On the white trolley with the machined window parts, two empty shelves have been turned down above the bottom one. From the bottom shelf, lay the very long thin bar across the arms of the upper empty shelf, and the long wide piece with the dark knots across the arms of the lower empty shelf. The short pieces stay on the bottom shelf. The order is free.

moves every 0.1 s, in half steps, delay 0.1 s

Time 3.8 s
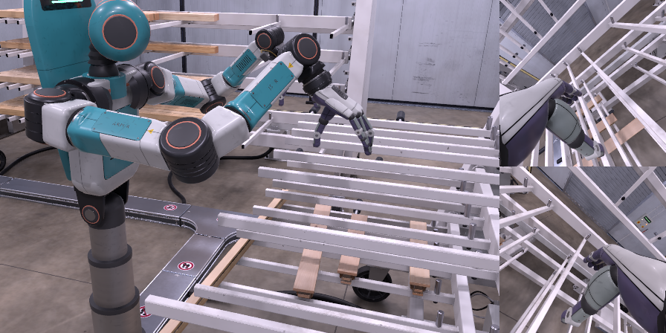C521 R551587508500600500595500468093t515490622i521603619m504605623r487605619l472601598e471577470 L540591628501600499405501532093t515510622i521397619m504395623r487394619l472398598e466596670

hold
L488510507500502498500
L471528517
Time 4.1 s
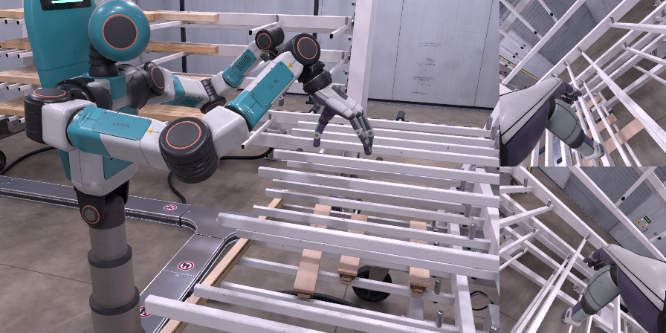C521 R551587508500600500595500468093t515490622i521603619m504605623r487605619l472601598e471577470 L540591628501600499405501532093t515510622i521397619m504395623r487394619l472398598e466596670

R498498501 L452546529503504497500
L438560540504506493500e430584491
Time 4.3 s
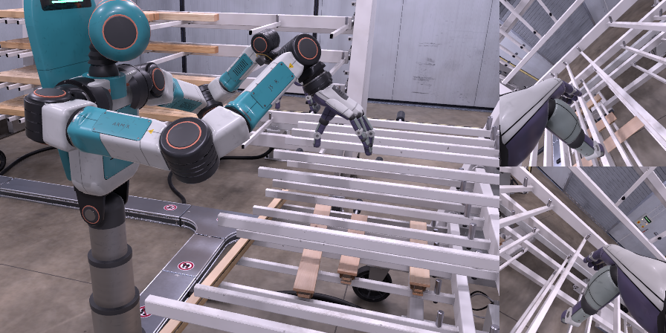C521 R551587508499600500595501468093t515490622i521603619m504605623r487605619l472601598e471577470 L536595630502600500406502533093t515510622i521397619m504395623r487394619l472398598e463601670

L432566543504506491500e412584490
L428566542504504493500
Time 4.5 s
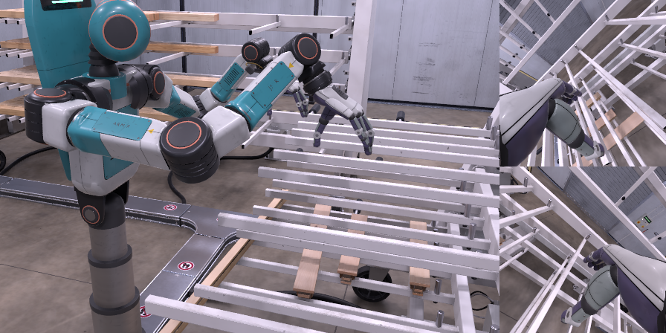C521 R551587508499600500595501468093t515490622i521603619m504605623r487605619l472601598e471577470 L530602635506600501407505535093t515510622i521397619m504395623r487394619l472398598e456611669

L428566540504504491500
L428568540504506491500
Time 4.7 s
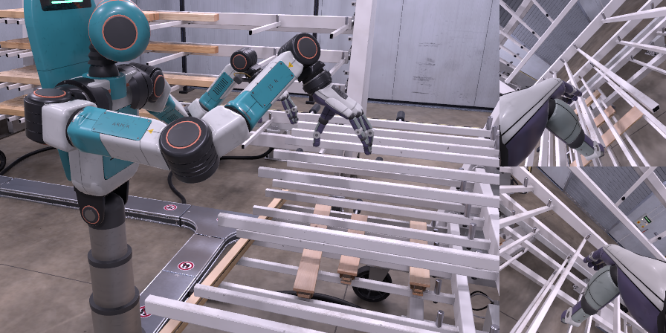C521 R551587508499600500595501468093t515490622i521603619m504605623r487605619l472601598e471577470 L522609639509600502407508536093t515510622i521397619m504395623r487394619l472398598e446621666

L429572538502506490500r500501500
L433576537502504490500
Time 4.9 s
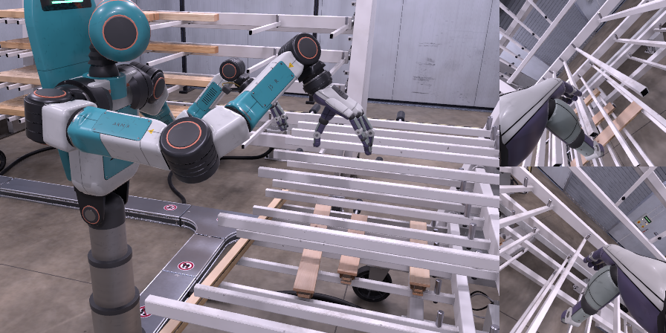C521 R551587508499600500595501468093t515490622i521603619m504605623r487605619l472601598e471577470 L514616643513599503408511539093t515510622i521397619m504395623r487394619l472398598e435630661

L438582532502504490500t500499500r500503500l500502501
L445586530504504491500t500487502i500506502m500504501r500504500l500503502
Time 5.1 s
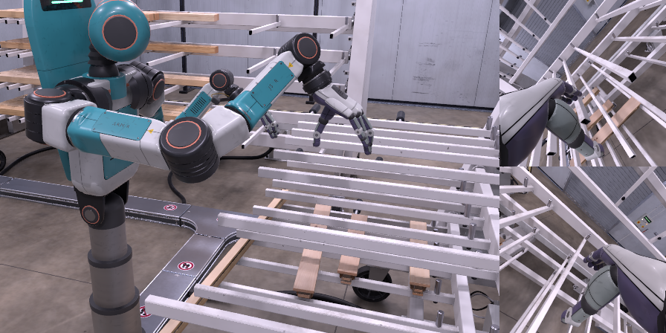C521 R551587508499600500595501468093t515490622i521603619m504605623r487605619l472601598e471577470 L507625647518598503410515540093t515510622i521397619m504395623r487395619l472399598e423637655

L452588527504502493500t500498500i500501500m500502500r500501500l500501500
L457588524503502495500t500497500i500504501m500504500r500503500l500502501
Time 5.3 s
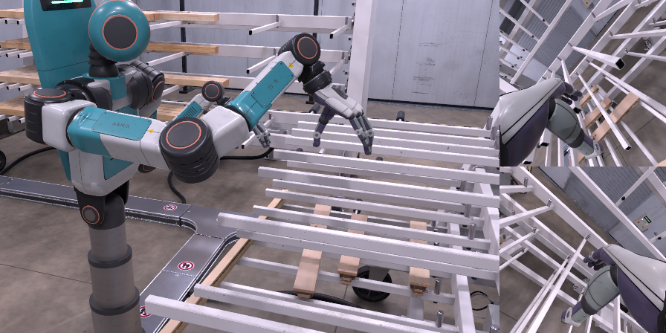C521 R551587508499600500595501468093t515490622i521603619m504605623r487605619l472601598e471577470 L502634650521598504411518541091t515504623i521399620m504397623r488398620l472401600e412642647

L461594523505500495500t500500499i500503501m500503500r500503500l500503501
L463600524505500495500i500501501m500504500r500504500l500503501e441512430
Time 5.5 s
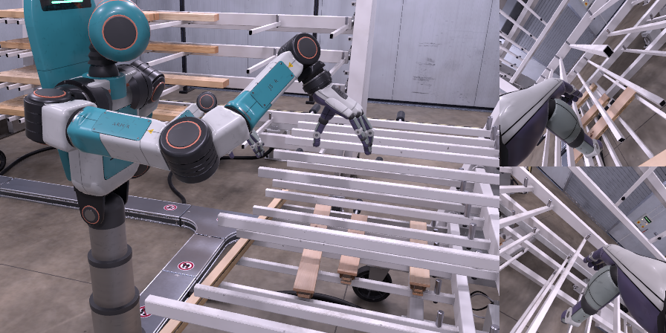C521 R551587508499600500595501468093t515490622i521603619m504605623r487605619l472601598e471577470 L497644653523597505411519542090t515505622i521400620m504398623r488399620l472401600e403644639

L467602525505500495500t500497500m500504500r500504500l501500500
L471600526505500497500t500497500i500502501m500504500l500499500
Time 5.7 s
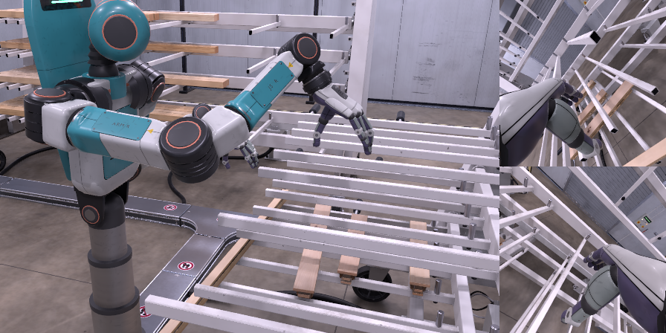C521 R551587508499600500595500468093t515490622i521603619m504605623r487605619l472601598e471577470 L493655656525597507412520543087t515503622i521401621m504401623r488402620l472403601e397646632

L476600523507500498500t500496500i500504501m500504500r500504500l500501501e478506457
R500500500 L479602519507500498500t500496500i500504501m500504500l500504502
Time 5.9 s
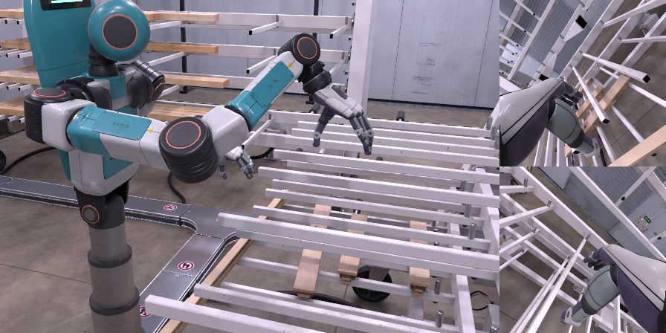C521 R551587508499600500595500468093t515490622i521603619m504605623r487605619l472601598e471577470 L490667659526596509412520543084t515502622i521402621m504403623r488404620l472402600e392646626

L484604515507500498500t500496500i500504501m500504500r500504500l500503501
L489604512507498498500t500496500m500504500r500504500l500503502e504510468
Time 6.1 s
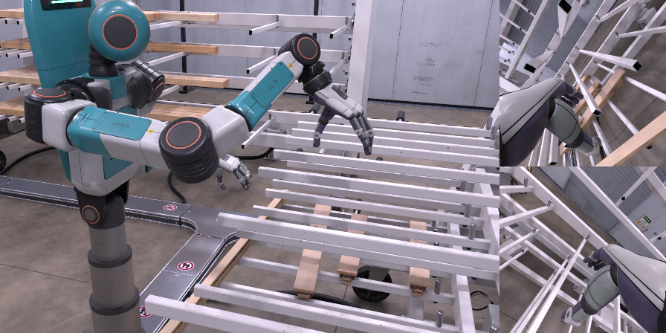C521 R551587508499600500595500468093t515490622i521603619m504605623r487605619l472601598e471577470 L488678661527596511412520543079t515499622i521405621m504406623r488406620l472405602e391647622

L494602509507498498500i500502501m500504500r500504500l500502501
L496600507508498500500t500497500i500504501m500504500r500504500l500504502
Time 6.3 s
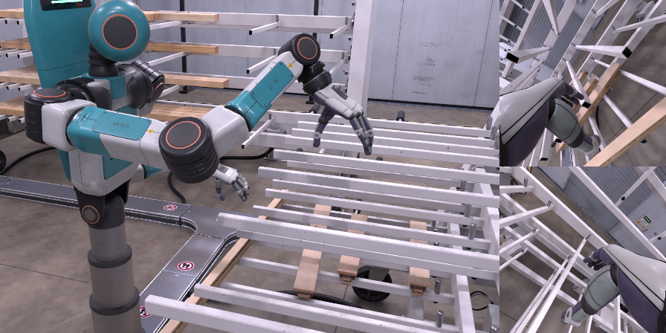C521 R551587508500600500595500468093t515490622i521603619m504605623r487605619l472601598e471577470 L487690662528595513412520543074t515497622i521407622m504408623r488408620l472406602e391648619

L499600504508498500500t500497500i500505501m500504500r500504500l500502501
L502602500506498500500t500497500i500505501m500504500l500504501e530516481
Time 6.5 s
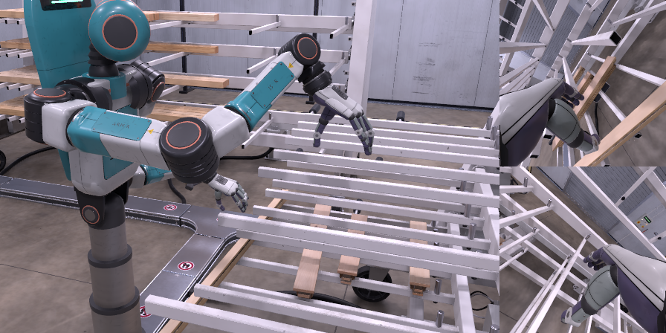C521 R551587508500600500595500468093t515490622i521603619m504605623r487605619l472601598e471577470 L487701663528595516412519543071t515495622i521409622m504410623r488411620l472408603e392649616

L504600499504498499500t500497500i500504501r500502500l500504501
L509594498504498499500t500497500l500503501
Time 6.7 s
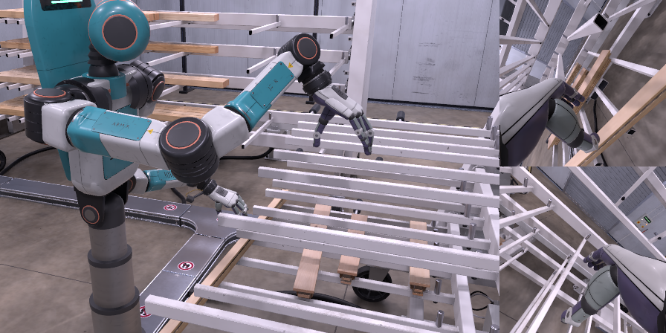C521 R551587508500600500595500468093t515490622i521603619m504605623r487605619l472601598e471577470 L487712663528594518412518543066t515494622i521412623m504413623r488412620l472410604e396650615

L509578498t500494500i500503501m500502500
L507556498t501480498i500511501m500506499
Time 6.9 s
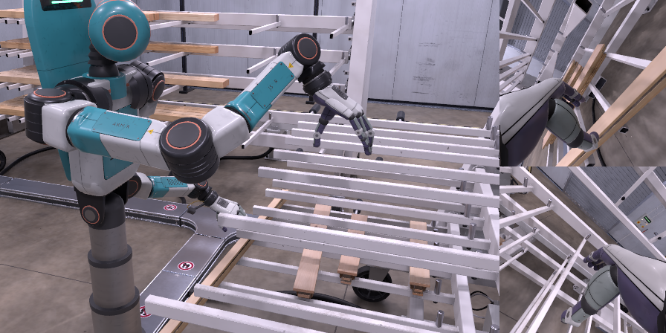C521 R551587508500600500595500468093t515490622i521603619m504605623r487605619l472601598e471577470 L489722663529594520411518543063t515492622i521414623m504413623r488413620l472412605e400652614

L505532497502500500500t500500499i500500499m500500499l500497499
L502512499t500492499i500503500m500503500l501500500
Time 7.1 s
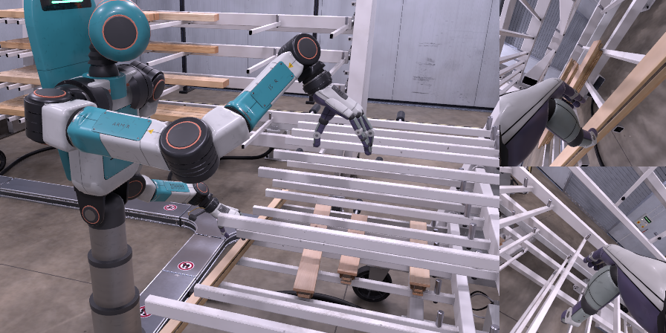C521 R551587508500600500595500468093t515490622i521603619m504605623r487605619l472601598e471577470 L489728662529594520411518543049t516482622i521419624m504417623r488413620l472412605e403653615

Lt499510500i500494499m500497500
Ll500502501
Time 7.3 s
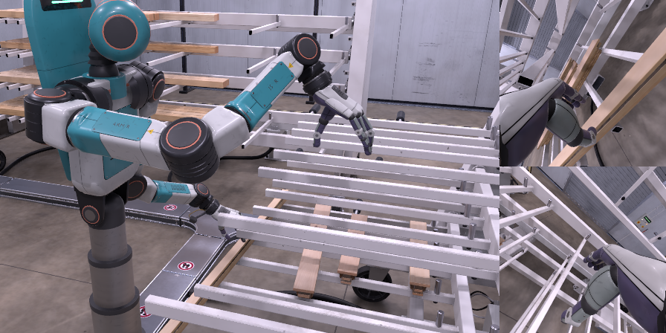C521 R551587508500600500595500468093t515490622i521603619m504605623r487605619l472601598e471577470 L490728662528594520412518543051t515483621i521418624m504416623r488413620l472411604e404653615

hold
hold
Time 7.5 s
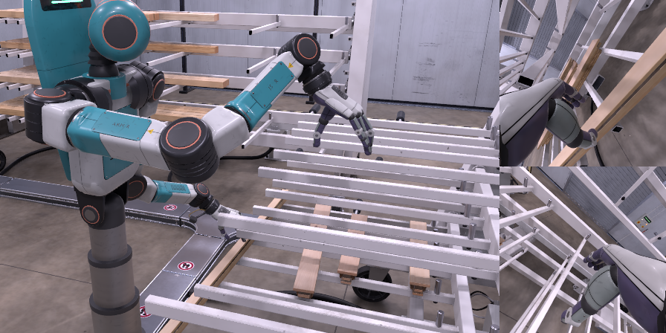C521 R551587508500600500595500468093t515490622i521603619m504605623r487605619l472601598e471577470 L490728662528594520411517543059t515489622i521415623m504415623r488413620l472412605e404653615

L502520499
L506540500
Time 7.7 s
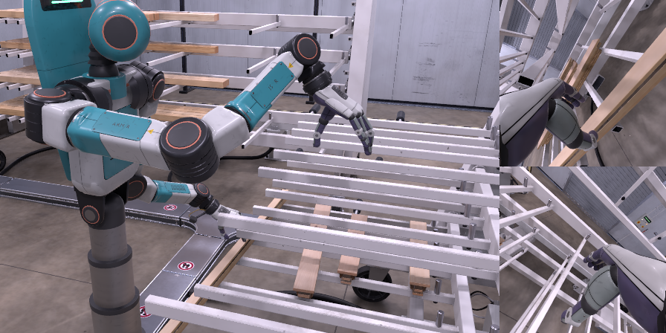C521 R551587508500600500595500468093t515490622i521603619m504605623r487605619l472601598e471577470 L490729662528594521411517543061t515490621i521414623m504414623r488413620l472413605e404653615

L508546500
L504544499i500504500m500502500r500501500l500502500
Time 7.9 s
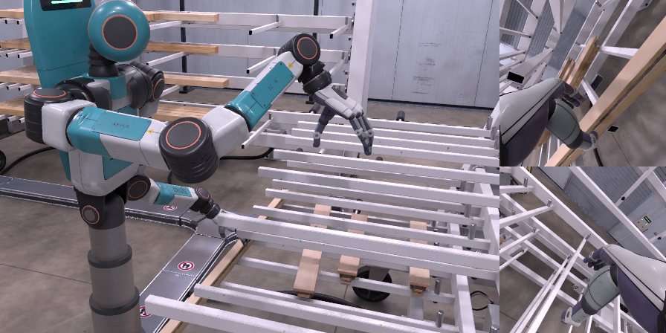C521 R551587508500600500595500468093t515490622i521603619m504605623r487605619l472601598e471577470 L490734662528594520412518543061t515490621i521414623m504414623r488413620l472413605e407654615

L502538499t500497500i500507500m500505500r500505500l501504501
L502532500i500507500
